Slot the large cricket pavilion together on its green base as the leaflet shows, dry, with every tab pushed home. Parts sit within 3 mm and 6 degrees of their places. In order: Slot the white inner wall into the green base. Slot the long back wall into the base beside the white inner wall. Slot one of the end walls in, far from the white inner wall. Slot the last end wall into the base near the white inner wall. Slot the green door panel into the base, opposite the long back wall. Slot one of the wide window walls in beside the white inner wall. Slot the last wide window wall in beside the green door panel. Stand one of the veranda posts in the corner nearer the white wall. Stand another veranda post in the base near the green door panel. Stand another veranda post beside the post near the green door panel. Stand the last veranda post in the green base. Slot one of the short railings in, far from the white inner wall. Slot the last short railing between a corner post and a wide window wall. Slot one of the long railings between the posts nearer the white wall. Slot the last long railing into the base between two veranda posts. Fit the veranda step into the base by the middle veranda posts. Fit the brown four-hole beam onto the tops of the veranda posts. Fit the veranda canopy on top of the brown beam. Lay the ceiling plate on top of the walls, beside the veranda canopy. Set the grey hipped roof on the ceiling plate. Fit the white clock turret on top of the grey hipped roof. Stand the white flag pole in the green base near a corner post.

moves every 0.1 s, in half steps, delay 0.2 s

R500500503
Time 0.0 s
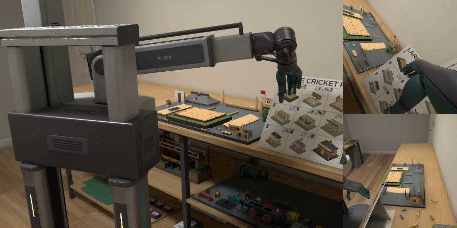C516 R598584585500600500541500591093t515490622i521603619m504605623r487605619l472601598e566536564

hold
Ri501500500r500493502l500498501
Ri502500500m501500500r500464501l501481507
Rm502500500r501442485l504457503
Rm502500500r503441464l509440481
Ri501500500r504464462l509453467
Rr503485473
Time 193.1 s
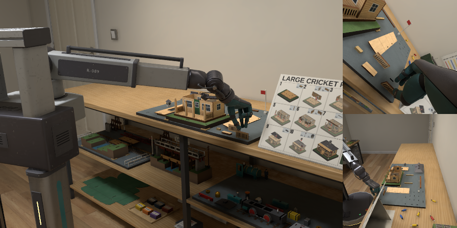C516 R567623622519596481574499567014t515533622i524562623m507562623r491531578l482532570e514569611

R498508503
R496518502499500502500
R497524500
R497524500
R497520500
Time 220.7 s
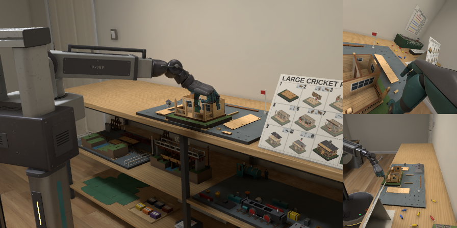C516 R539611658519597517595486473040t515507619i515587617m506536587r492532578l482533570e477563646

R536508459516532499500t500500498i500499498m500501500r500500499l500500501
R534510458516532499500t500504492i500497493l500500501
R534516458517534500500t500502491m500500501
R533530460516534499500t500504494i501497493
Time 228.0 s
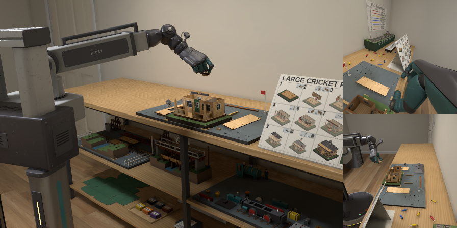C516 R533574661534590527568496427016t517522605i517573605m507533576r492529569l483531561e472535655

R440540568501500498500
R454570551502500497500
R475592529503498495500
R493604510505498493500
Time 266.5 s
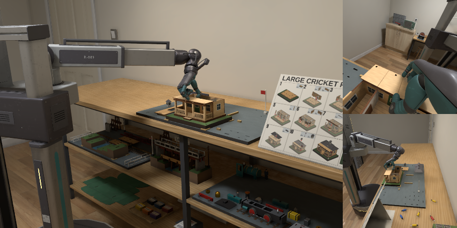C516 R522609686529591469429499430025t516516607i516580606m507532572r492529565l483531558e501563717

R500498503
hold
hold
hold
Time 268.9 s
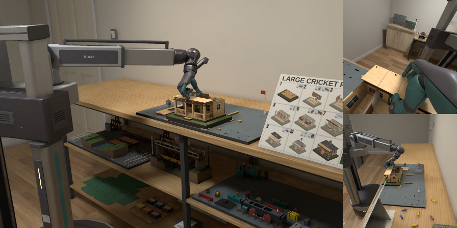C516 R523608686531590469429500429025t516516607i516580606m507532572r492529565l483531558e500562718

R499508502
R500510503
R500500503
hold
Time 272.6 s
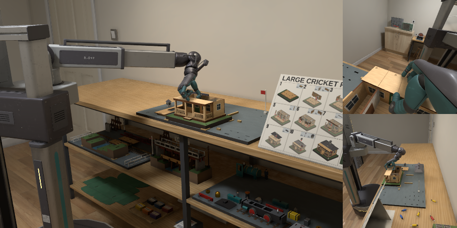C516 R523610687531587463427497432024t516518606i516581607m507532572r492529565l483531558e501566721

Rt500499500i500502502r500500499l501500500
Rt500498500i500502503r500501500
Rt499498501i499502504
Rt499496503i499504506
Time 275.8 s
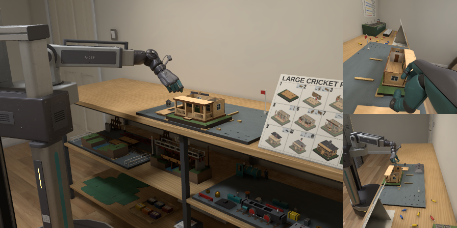C516 R507608724539590519547499412014t517524604i518570605m506536587r491531578l482532570e449561726

R493566524502474501500t500501500i500499500m500501501l500501501
R494578515502484501500t501503499i501496499m500499498r500499497l501500498
R495570507500494500500t501501500i500499500m500501500r499500500l500501500
R499554502i500499500m500500501r499500500l500500501
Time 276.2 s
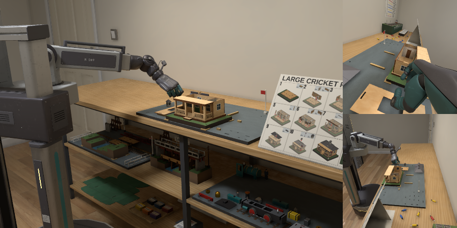C516 R504617731532590528567500426009t517528604i518567605m506536586r492531578l482532570e445568724

R500534500t500503499i500497499m500500499r500500498l500500499
R500518500t500500501i500500501m500500501r500501500l500500501
R502506501t500499501r500500501
Rr500500501
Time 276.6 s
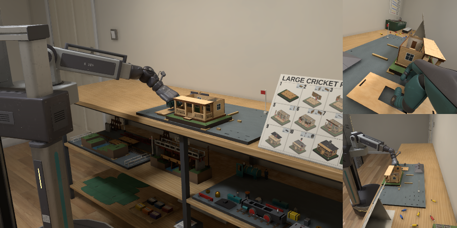C516 R503629732531590529569500427006t518530603i518565604m506536586r491531578l482532570e445578724

hold
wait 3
R502502501
hold
hold
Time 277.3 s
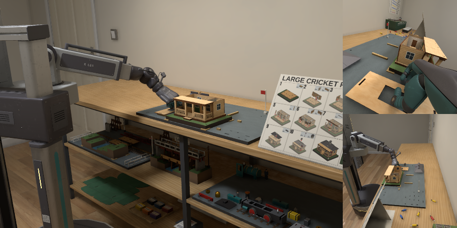C516 R503630731531590529569500427007t518529604i518566605m506536587r491531578l481532570e445579724

hold
R503508502
R507516505
R507518505500500497500
R502516504
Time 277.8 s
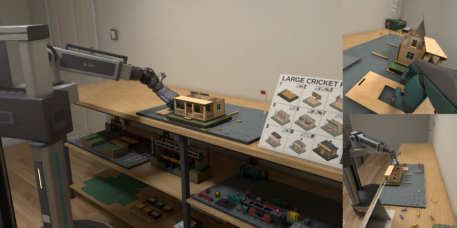C516 R504631731531590529569500427007t518529604i518566605m506536587r491531578l481532570e445580724

R500510503
hold
hold
Rt499502500i500498500
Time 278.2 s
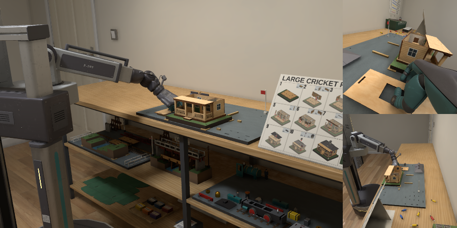C516 R505634732532590529569499427007t518529604i518566605m506536587r491531578l481532570e446583725

Rt500505500i501495499
hold
Ri501495499
Rt500498500i500499500
Rt500500498i500498498m500500499r500500498l501500499
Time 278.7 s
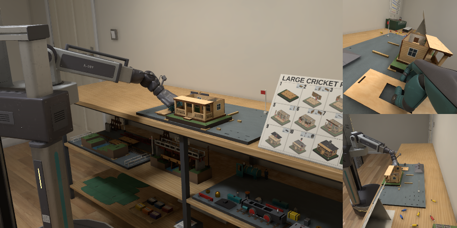C516 R505634732532590529569499427001t518532604i519562605m506536587r491531578l481532570e446583725

Rt500504497i500495497m500498496r500499496l502499496
Rm500498496r500499496
Rm500498496r500499496l502499496
Rt500502498i501496498m500498496r500499496l501499496
Rt500501499i501497499m500498496r500499496
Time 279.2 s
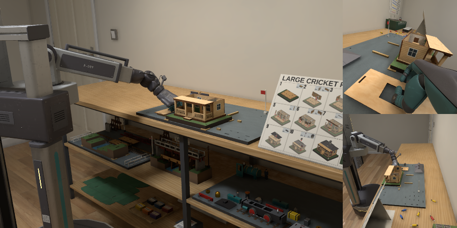C516 R505634732532590529569499427000t518533604i518561604m506534584r492531575l483531567e446583725

Rm500499497r500499496l500500498
Rm500500498
Rm500501499
hold
hold
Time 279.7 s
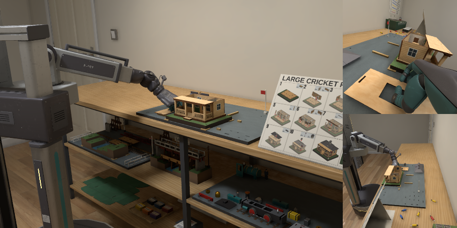C516 R505634732532590529569499427000t518533604i519561604m507533578r492529571l483530562e446583725

hold
R502496501l501501502
R500492503
R500486503
R500482503
R502474501
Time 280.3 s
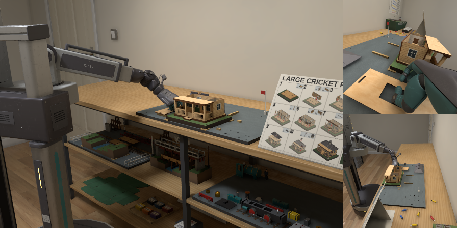C516 R505633732532590529569499427000t518533604i519561604m507533578r492529571l483531563e446582725

R499468502
R499474502
R500484503
R502492501
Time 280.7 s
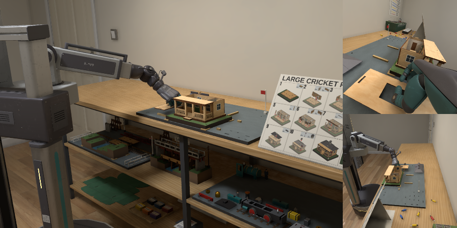C516 R504627732532590529569499427000t518533604i519561604m507533578r492529571l483531563e445577724

R502498501
hold
hold
R500488503
R500470503
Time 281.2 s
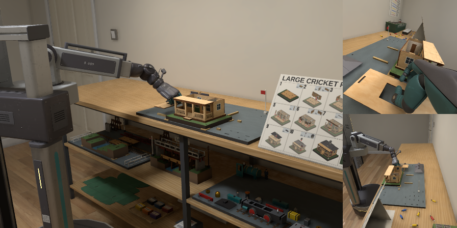C516 R505625732532590529569499427000t518533604i519561604m507533578r492529571l483531563e445575724

R500446503
R503428500500496500500
R510424493500486500500
R520436485500474500500
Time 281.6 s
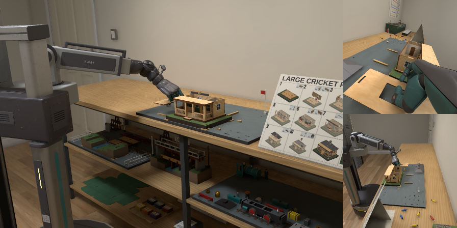C516 R505619732532590529569499427000t518533604i519561604m507533578r492529571l483531563e445570724

R528458481499466502500
R531478478500464500500
R529488476500464500500
R528492478500464500500
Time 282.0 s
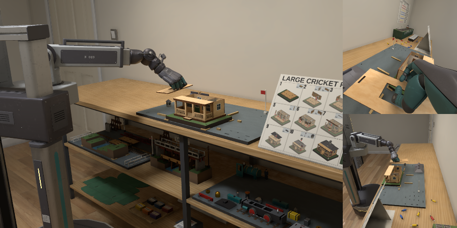C516 R508605729526591534580499440000t518533604i519561604m507533578r492529571l483531563e448559717

R528498478500466500500
R529500476500466500500i500496498m500500499r500500498
R528500478500464500500t500503498i501495497m500500498r500500497l500500499
R529500479500464500500i501494497m500500497
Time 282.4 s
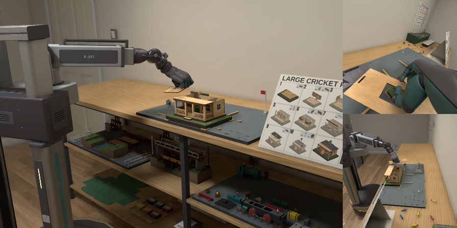C516 R514603724515591539593500464000t518533604i519561604m507533578r492529571l483531563e455557705

R529500479500464500500m500500497r500500496l501500498
R528500478500464500500r500500496
R528498478500464500500m500499498l501500499
R529498479500464500500t499504497r500500497
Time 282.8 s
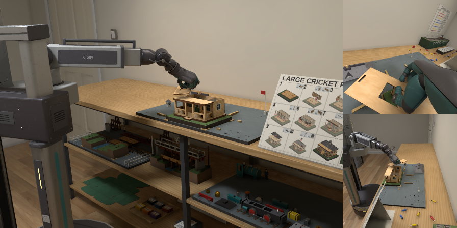C516 R520603719504591542600500490000t518533605i519561604m507533575r492529569l483531561e465557694

R528500481500464500500
R528500481500464500500
R528498481500464500500
R528498481500466500500
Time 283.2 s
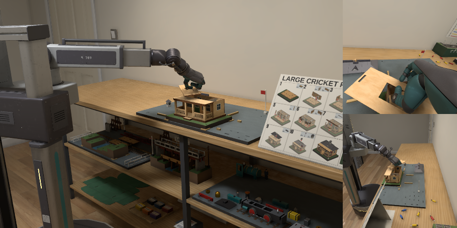C516 R526603714492591542598500518000t518533605i519561604m507532573r492529567l483531559e478557684

R528498481500466500500
R528500481499464502500t500503498i500495498
R528500481499466502500i500496498m500501501r499500499
R524500483500468500500i500495498l501500502
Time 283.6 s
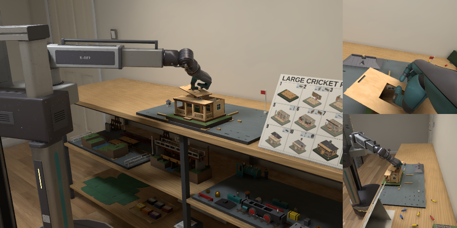C516 R532603709481591538590500544000t518533605i519561604m507532573r492529567l483531559e492557676

R519506487500474500500t500503497i501494497l501500501
R515512489499480502500t500504497
R509516494499488502500t500503497i501495497r500500498
R504516501500494500500t500502498i501496498m500500501r500500499l501500502
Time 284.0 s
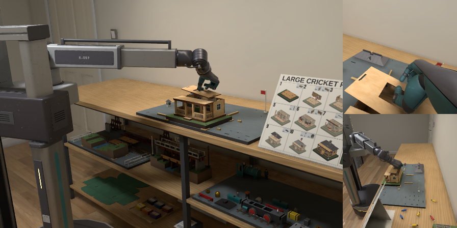C516 R537604705473591532577500564000t518533605i518561605m507533574r492529567l483531560e506558670

R500510503m500500502r500500501l501500503
Rm500500503
Rt499502498r499500501l500501503
hold
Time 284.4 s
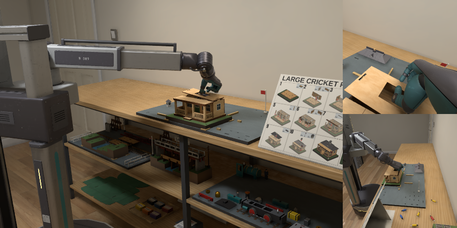C516 R538607704470590530573501569000t518533605i519561605m507533575r492529568l483531560e510561669

hold
hold
hold
hold
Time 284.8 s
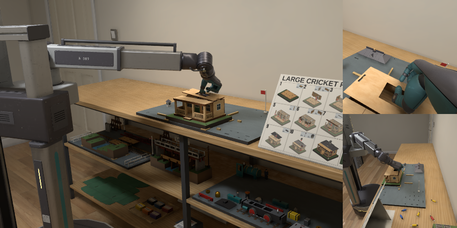C516 R538607704470590530573501569000t518533605i519561605m507533577r492529570l482531562e510561669

hold
R499500502496500499500
R498502503493500500500
R499504504491498499500
R500506503490498497500
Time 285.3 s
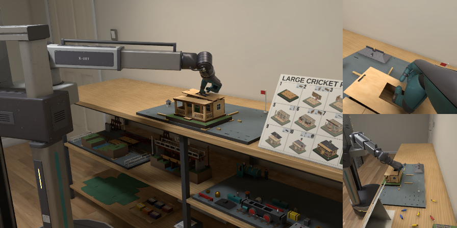C516 R538607704470591529573502568000t518533605i519561605m507533577r491529570l482531562e510560669

R500506503491498499500
R499504504494498501500
R500500503497500500500
hold
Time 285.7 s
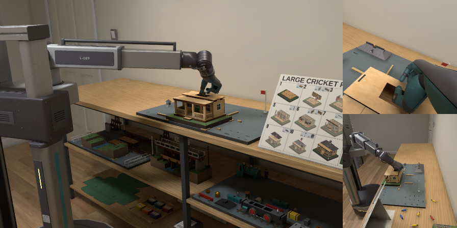C516 R538609704471593523572506569000t518533605i519561605m507533577r491529570l482531562e510560672

hold
hold
R500500503498500499500
R499502502
R499504502
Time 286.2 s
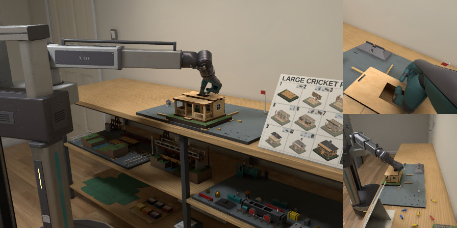C516 R538609704471593522572506569000t518533605i519561605m507533577r491529570l482531562e510559672

R499506502
R500508503
R500508503
R500506503
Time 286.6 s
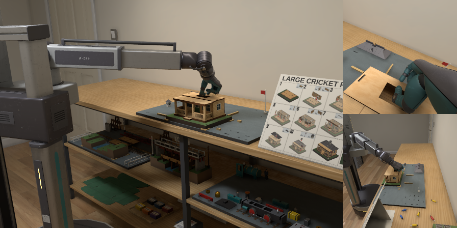C516 R538610703471593522572506569000t518533605i519561605m507533577r491529570l482531562e510560672

hold
R499502502
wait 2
Rt500501499i500498499
Rt500500501i500500501r500500501l501500500
Rt500499500i500501500r500500501l500500501
Rr500500499l499500500
Rt500498499i500502500r500500499l500501500
Rt500498500i500502501l501500500
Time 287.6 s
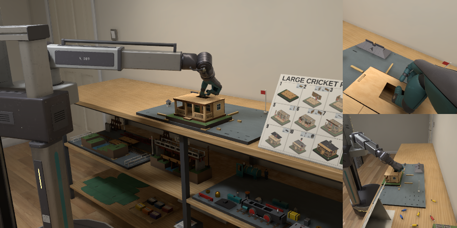C516 R538611703471593522572506569000t518532605i519561604m507533577r492529571l482531563e510561672

Rt500496500i499505501l501500500
Ri499505501
Ri499505501
hold
R500496503i499503501
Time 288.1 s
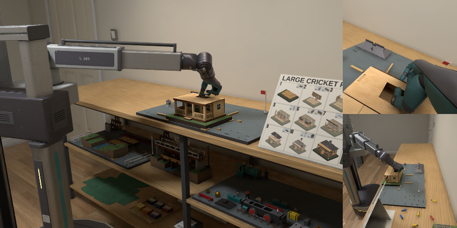C516 R538611703471593522572506569005t518529605i518565605m507533577r492529570l482531562e510561672

R500490503
R499478502i500501500m500500502r500500501l500500502
R499468502t500501500i500498500m500501505r500501503
R498470503i500498499m500502507r500500504l500501502
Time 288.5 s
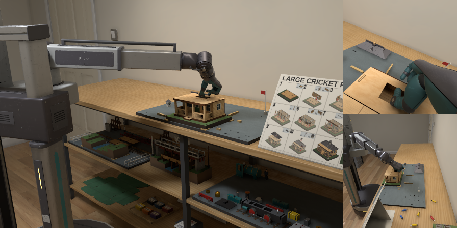C516 R538610703471593522572506569008t518528605i518569606m507533577r492529570l482531562e510560672

R499480504m500503506r500500504l500501502
R500488503m500501503r500501504l500501506
Rm499501503r500502503
R499498502r500501502l500500504
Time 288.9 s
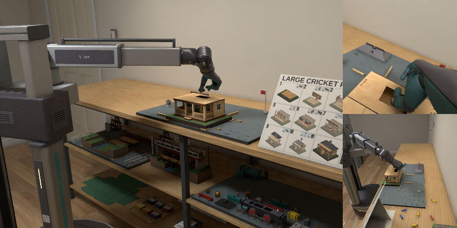C516 R538604703471593522572506569007t518529605i518567605m507535584r492530574l482532565e510555673

hold
Rm500501501
Rt500499500i500501502
Rt500494505i499509509m499506511
Rt502481515i501522515m499523528
Rt499470516i504530511m499552534
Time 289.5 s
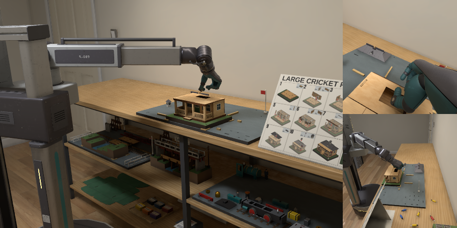C516 R538604703471593522572506569008t518529605i518567605m506536587r492531578l482532570e510555672

Rt499470511i507526504m501558524
Rt498481503i504513500m501543508
Rt500490500i503505499m501522499
Rt499496500
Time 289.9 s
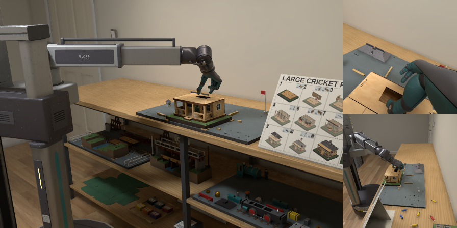C516 R538604703471593522572506569076t518500622i521598620m505583624r492531578l482532570e510555672

Rt498498500
R499492504t498501500i500499500m500499500
R499480509498500499500
R498480530497500498500t499503500i500497501m500496500
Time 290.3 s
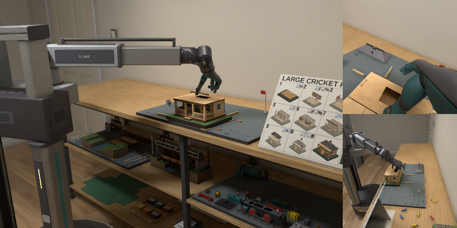C516 R538604703471593522572506569093t516490622i524603619m506605623r492531578l482532570e510555672

R495494565495500494500t500504500i500497501m500495500
R492508590493500490500t500504500i500495502m500495500
R492516605491500489500t500504500i500494502m500494500
R491520609492500487500t500506500i500492502m500495500
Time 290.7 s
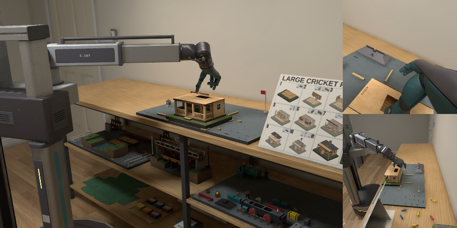C516 R538601710473594519572506569092t515494622i524600620m506601623r492531578l482532570e508552679

R492520612492500487500t500508500i500496501m500495500
R490520611492500487500t500510500i500496501m500493500
R492520612492500487500t500510500i500495501
R493520610492500487500t500509500i500492501m500493500
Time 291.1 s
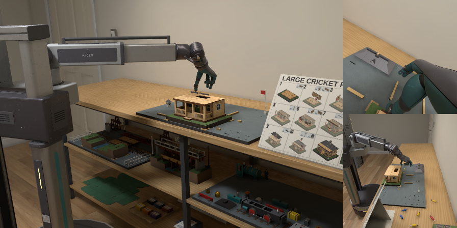C516 R537605733482597513572504569078t515501622i524592622m506595623r492531578l482532570e503554702

R492520612492500487500t500507499i500490500m500492500
R491522609492500487500t500506500i500490500m500490500
R492520605491500489500t500505500i500491500m501490500
R492518595493500490500t499505500i500496500m501490500
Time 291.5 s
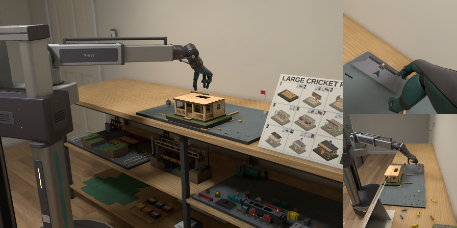C516 R535610757491599507573502569058t515512622i524584623m506586623r492531578l482532570e498558725

R493516579494500491500t500506500i500495500m500495500
R496514554497500493500t500506500i500495500m500496500
R498516528t500499500i500495500
R499514509t501511497i499491499m500491498r500499497l501500498
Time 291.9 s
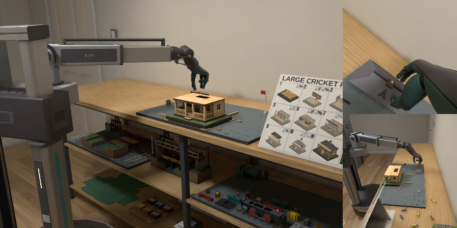C516 R534614777498600500573501569041t515519622i524575623m507574623r492531578l482532570e494561745

Rt500501500i500500499m500499500r499500500l500501501
Rt500503500i500500499m500499500
Rt499498501i500504500m500504501r500501501
Ri500502501
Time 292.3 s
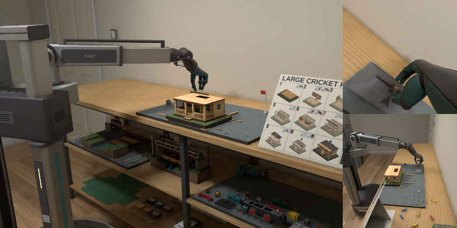C516 R534616781500600500573500569027t516526621i523567623m506568622r492531577l482532569e494563748

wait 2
R502500501
hold
R500500500
hold
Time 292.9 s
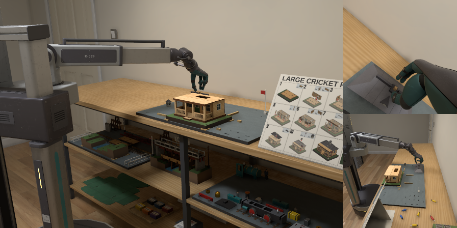C516 R534616781500600500573500569033t515524622i523572623m506572623r492532578l481533570e494563748

hold
R502510501
R504520501498500499500
R504526501
R503526502
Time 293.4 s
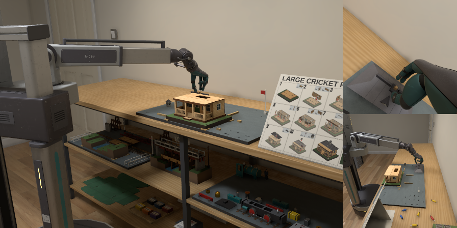C516 R534618781500600500573500569033t515524622i523572623m506572623r492532578l481533570e494564748

R502522501
R500516500
R500510500
hold
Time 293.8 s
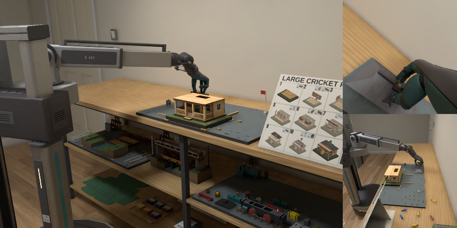C516 R535623781500600500573500569033t515524622i523572623m506572623r492532578l481533570e495569748

hold
Rt500502500i500496500m500498500
Rt500505500i500493500m500495500
Rt500505500
Rt500504500m500495500
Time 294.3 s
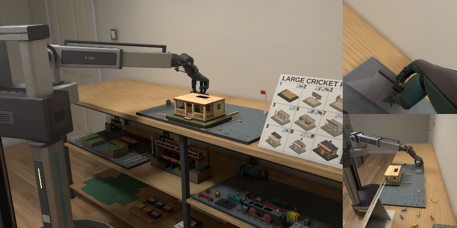C516 R535624781500600500573500569032t515524622i524571623m506571623r492532578l481533570e495570748

Rt500502499i500496499m500499499l501500500
Rt500507498i500494499m500497499r500499497l501499498
Rt501511496i499492498m500495498r500499496l502499496
Rt501511497r500499496
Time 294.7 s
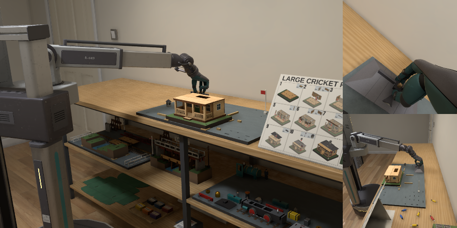C516 R535624781500600500573500569021t515529622i524565623m506566623r492532578l482533570e495570748

Rr500499496l502499496
Rr500499496l501499496
Rt502510497i499493499r500499496l501499496
Rr500499496l501499496
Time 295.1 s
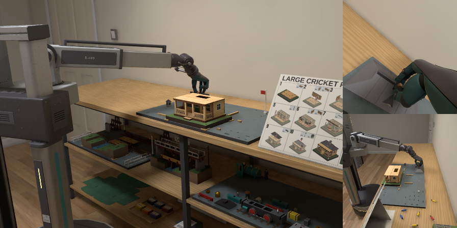C516 R535624781500600500573500569018t515531621i524563623m507564622r492530574l483531566e495570748

Rr500499496l501500496
R499496502r500499496
R499486502t502509497i499494499m499497499r500499496l500500498
R499470502t502508498i499495499r500500496l500501498
